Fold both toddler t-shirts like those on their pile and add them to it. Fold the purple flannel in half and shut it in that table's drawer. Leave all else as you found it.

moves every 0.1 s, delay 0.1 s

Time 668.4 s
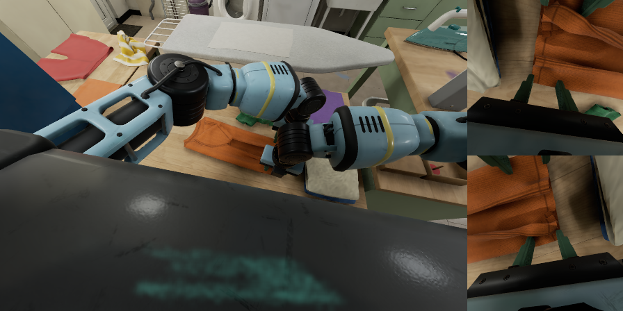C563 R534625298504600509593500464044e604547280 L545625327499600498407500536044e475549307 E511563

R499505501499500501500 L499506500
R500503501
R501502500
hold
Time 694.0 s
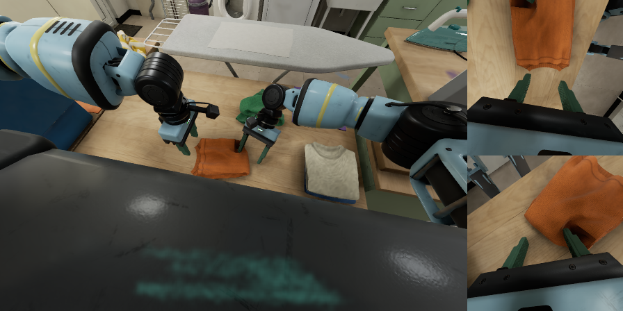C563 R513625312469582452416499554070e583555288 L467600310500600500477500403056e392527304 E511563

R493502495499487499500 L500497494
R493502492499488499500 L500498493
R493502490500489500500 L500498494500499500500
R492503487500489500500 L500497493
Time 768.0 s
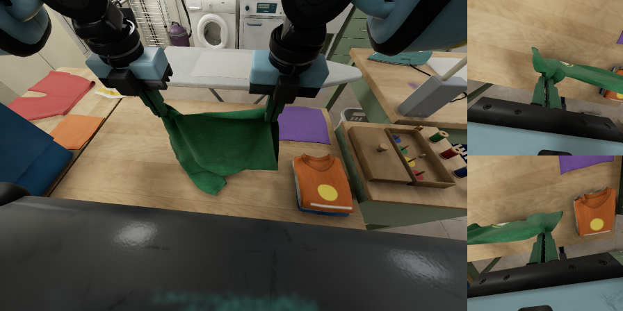C557 R520561312499599511600502493004e594505283 L458561317503599510600498492005e384513285 E506557

R501500486 L501500485 B514502500
R500500489 L501500488 B512502500
R500500489 L500500489 B511501500
R500499490 L500500491 B509501500
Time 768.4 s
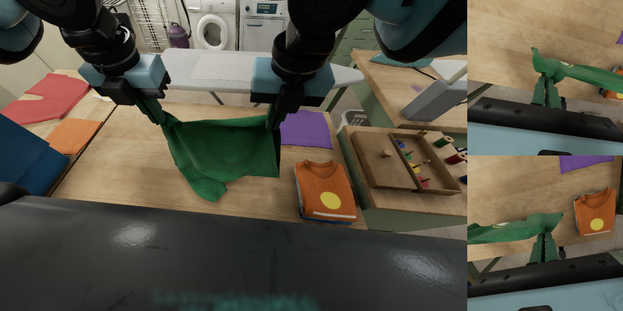C558 R520560306499599510600502493004e595504282 L458561311503599510600498492005e382512283 E506557

R501500494 L500500494 B506501500
R501500496 L500500496 B504501500
L500499498
hold
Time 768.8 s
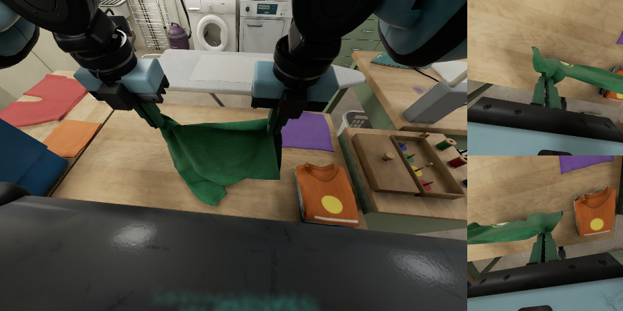C557 R520560304499599510600502493004e596504282 L458561309503599510600498492005e382512283 E506557

R500500500
hold
hold
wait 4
R499505500 L500501501
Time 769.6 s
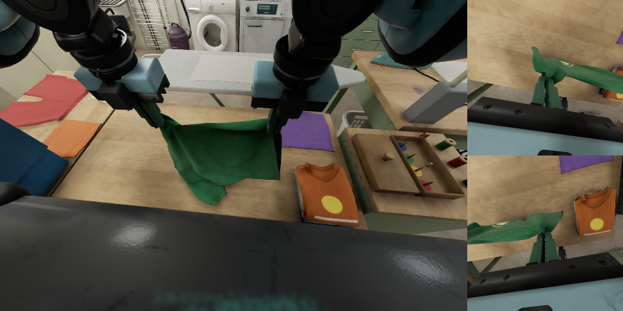C557 R520560304499599510600502493004e596504282 L458561309503599510600498492005e382512284 E506557

R499512501 L500501503
R498517503 L500503506
R498519505 L500504507
R498520506 L500505508
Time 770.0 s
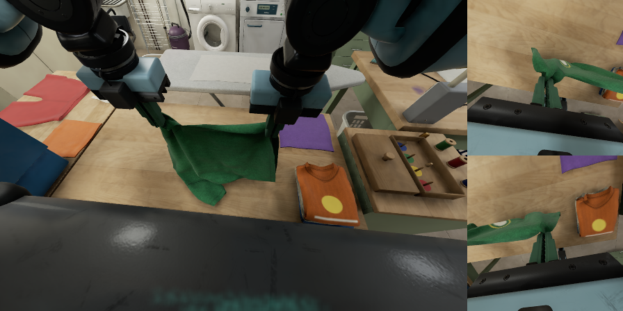C557 R520565305499600510600502493004e595506283 L458561310503599510600498492005e382513284 E506557

R499521507 L500506509
R500521509 L500506510
R500520510501500500500 L500507511
R500519513e498507504 L500510513501499500500
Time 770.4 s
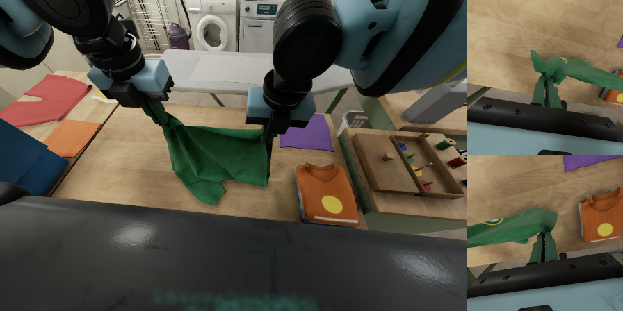C557 R519574308499600510600502493004e594511286 L458564314503599510600498492005e383514286 E506557

R501519516501500500500 L501513516
R501518519502500500500 L502516519502500500500
R502519521 L502520521
R502518523 L502520522
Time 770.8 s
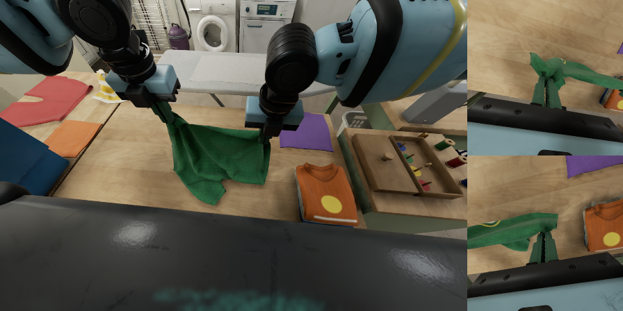C557 R519583315499599512600502493004e593516288 L459570321503599511600498493005e385517288 E506557

R502518522501500500500 L502520522501500499500
R502517521502500500500 L502519521502500499500
R502517520 L502519519
R502517518 L502518519502500500500
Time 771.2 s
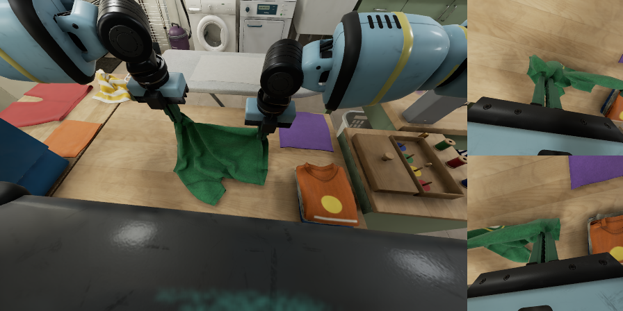C557 R520591324499599513600502493004e591521291 L459579331504599513600497492005e387522292 E506557

R502516518501500501500 L501518519502500500500e506507506
R501515518502500501500e495507503 L501518520502500499500e507506507
R502516518 L501518521502499499500e507507506
R502515518 L502518521503499500500
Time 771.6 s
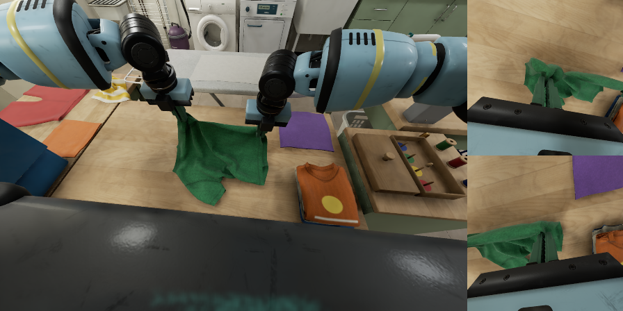C557 R521597332498599514600503493004e589526292 L460586339504599515600497492005e390525294 E506557

R502518517501501500500 L502519520502500500500
R502516517 L502519519502500499500
R502515517501500500500 L502517519502500499500
R502515516 L501516519502500500500
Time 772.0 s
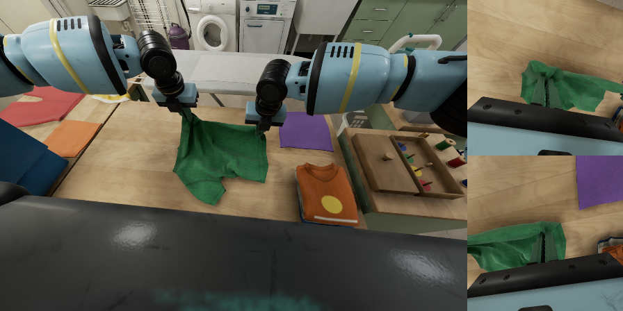C557 R521605340498599516600503492004e587530294 L461595348505598518600497492005e393529297 E506557

R501515516502500500500 L501516519502500500500
R500515516 L502517519502500499500
R501516516502500500500 L501517520502500499500
R502515517503500500500 L501516520503500500500
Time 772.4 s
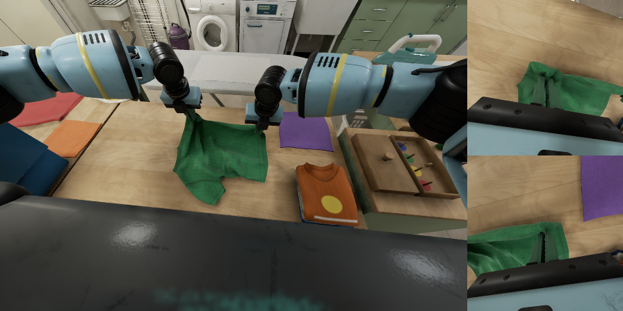C557 R522611347498598517600503493004e583536295 L461602356505598520600496492005e397534300 E506557

R502515517 L501516520503500500500e511507506
R501514516502500500500e491509502 L501517519e511507506
R501514516502500500500e490508502 L501515519502499499500e511509505
R501512516503500500500 L501513517503499499500
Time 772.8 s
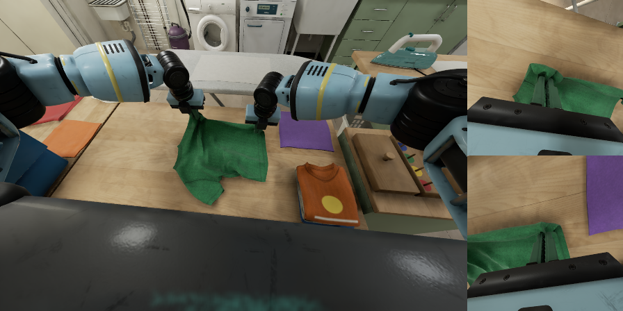C557 R523618354498598520600503493004e580540296 L462609365506597523600496492005e402537302 E506557

R502513514 L501513515
R501510511502500500500 L502511513502500500500
R500506509 L502507510
R500504505 L500504506501500500500
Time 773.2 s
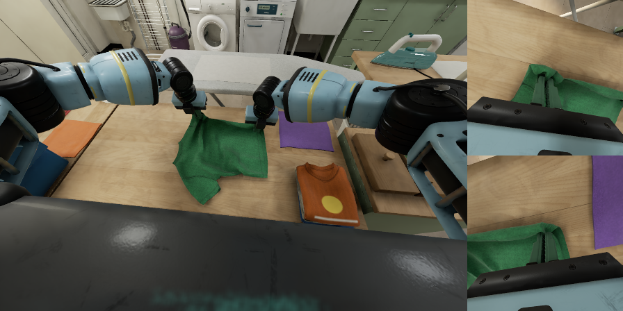C557 R523623360498597523600503493004e576545296 L462615371507596526600495492005e406541304 E506557

R500501502 L500501502
hold
hold
hold
R500499500502500500500 L503495498501499502500
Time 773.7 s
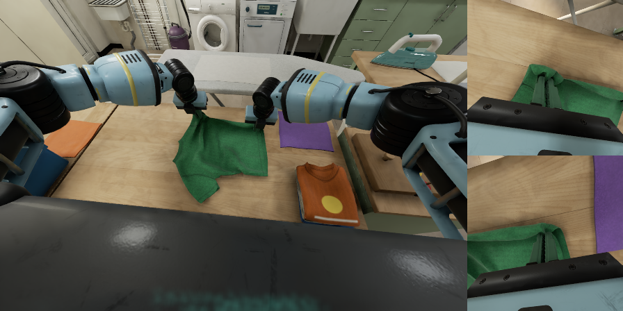C557 R523624362498597524600504493004e575546297 L462616373507596527600495492005e407542304 E506557

R500498500504499500500 L507490496502498504500
R501497500504499500500 L509487494503497505500
R501498500504499500500 L509487491503497505500
R501499500505498499500 L509488490503498504500
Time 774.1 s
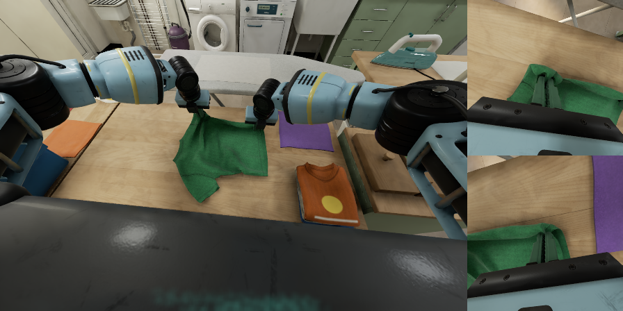C557 R523623362498596528600504494004e577545296 L465612371502596529600500494005e409540305 E506557

R500500499506498499500 L509490489503498502500
R500500499506499500500 L508491487502498500500e498490499
R501500499505499500500 L507492485503498499500e495490498
R501499499505498500500 L506495483503499500500
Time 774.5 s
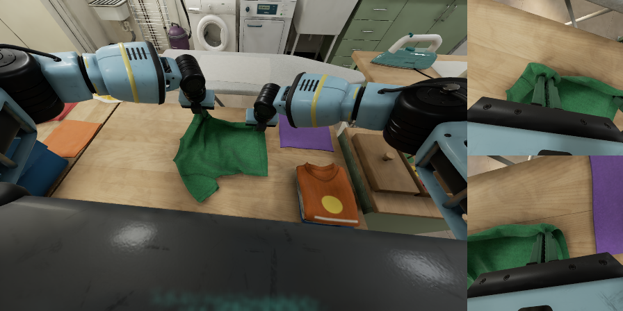C557 R523623361498593536600503497004e580543296 L469607367497594534600504497005e409535305 E506557

R500499498506498500500e505494499 L506498483503499500500
R500500498506499500500 L506500484503498500500
R500500498506499499500 L505502485504498500500
R501501497505499499500 L504504485504499500500
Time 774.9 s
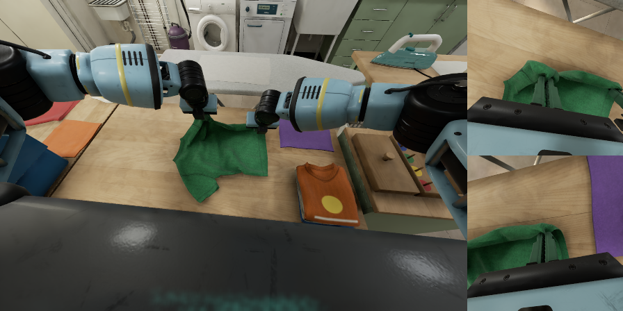C557 R523623361497590543600504500004e582542295 L472606359497592538600503500005e407533304 E506557

R501501498505499500500 L504505484504499499500
R500501498506499500500 L504506484504499499500
R500502497506499500500 L504507485504499500500
R501502498505499500500 L503508486503498500500
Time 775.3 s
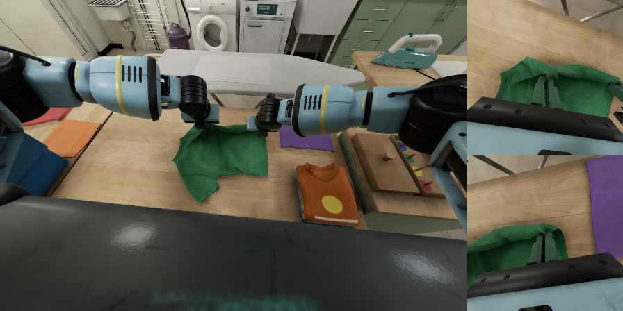C557 R524623360497586551600503502004e584542295 L473608352497590544600502501005e406535304 E506557

R501502498505499499500 L503509487503499500500
R501502497505499499500 L503509488504499500500e502503501
R500502497505499500500 L502511487504499500500e503504501
R500501498505499500500 L502512488503499500500
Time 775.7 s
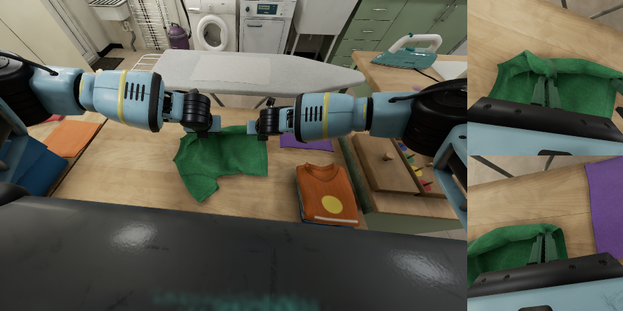C557 R524624359497582557600502503004e586543294 L475612347497587549600502503005e406537304 E506557

R500501498505500500500 L501514489503499500500
R501503498505500500500 L501515490504500500500
R501504498505499500500 L501515490504500500500
R501505497505500500500e502504499 L501515492504500500500
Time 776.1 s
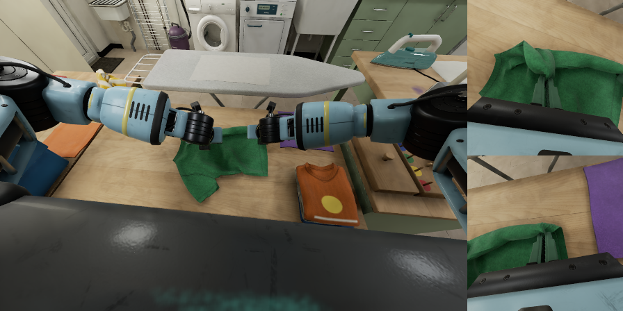C557 R524625358496577563600502504004e587545294 L475618342496584553600502504005e407541304 E506557

R500504497505500500500 L501515494503500500500
L500509496
hold
L500500500
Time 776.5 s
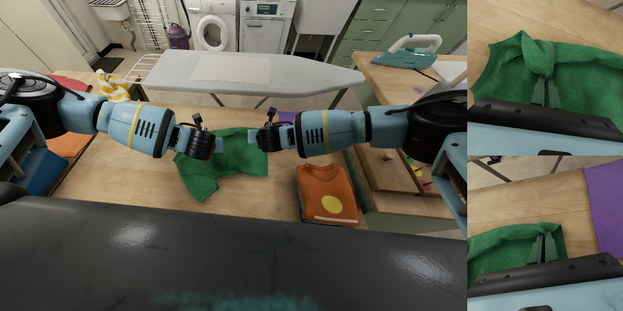C557 R524626357496573568600502505004e588547293 L476623339496582557600502504005e408545304 E506557

hold
R500500499
R500501497 L501502499
R500501494 L501503497
R500501491 L501504495
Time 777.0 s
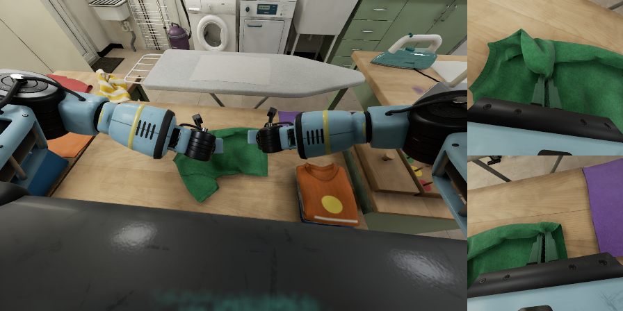C557 R524627356495573568600502505004e588547293 L476624339496582557600502504005e408546304 E506557

R500501490 L502504494e504502501
R500502491 L501505494e505502501
R501502494 L501504496e503501501
R501501496
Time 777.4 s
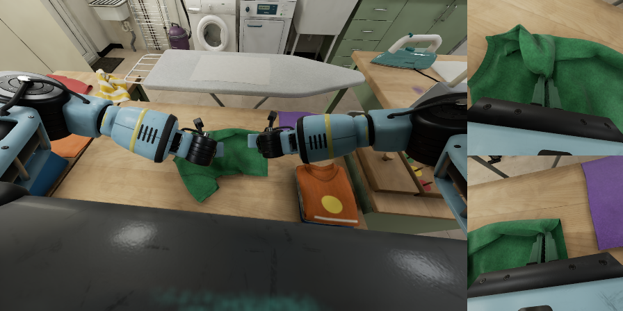C557 R524627352495573568600502505004e589548293 L476626336496582557600502504005e409547305 E506557

L500501499
hold
hold
hold
R500500500500500500518 L500500500500500500519
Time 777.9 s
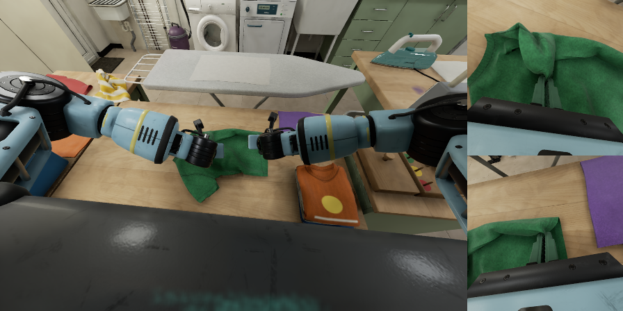C557 R525627351496573568600502505004e590548292 L477626336496582557600502504005e409547305 E506557

hold
hold
hold
hold
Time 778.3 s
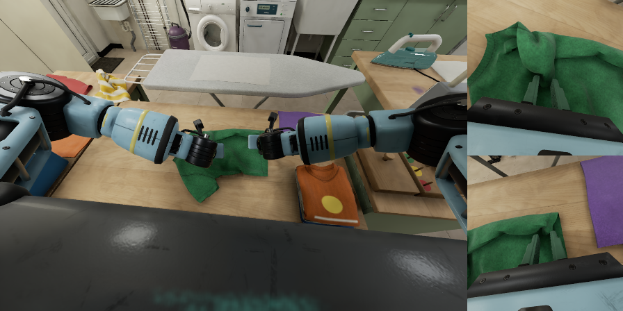C557 R525627351496573568600502505022e590548292 L477626336496582557600502504024e409547305 E506557

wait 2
R500499499497500500500 L500497498497500500500
R500497496494500500500 L500494495494500500500
R500493493491500499500 L500491492491500500500
R501491490488500499500e499480502 L501490490488500499500
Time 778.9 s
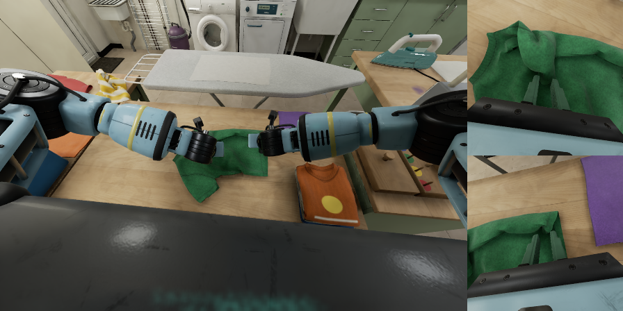C557 R525626350496577563600502504022e590546293 L477625334496585552600502504024e409546305 E506557

R501489488486500499500 L501488490487500499500
R501489487485500499500 L500488490486500499500
R501487489485500499500 L500487491487500499500
R501486490485500499500 L500488492487499499500e498488499
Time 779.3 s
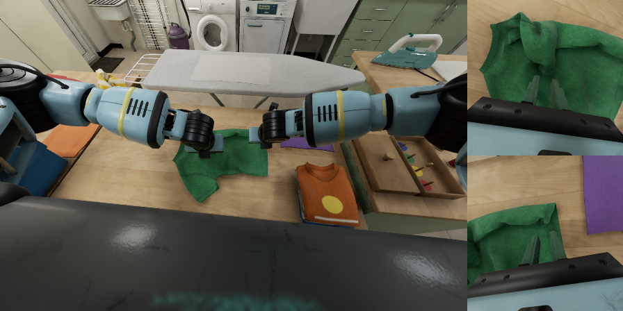C557 R525621345497589546600501504022e590538293 L477619330498594534600501504024e406541304 E506557

R501486491484500499500 L500487493487500499500
R501487492484500499500 L500487494488500499500
R500489493486500499500 L499489495489500500500
R500491494489500500500 L499491496491500500500
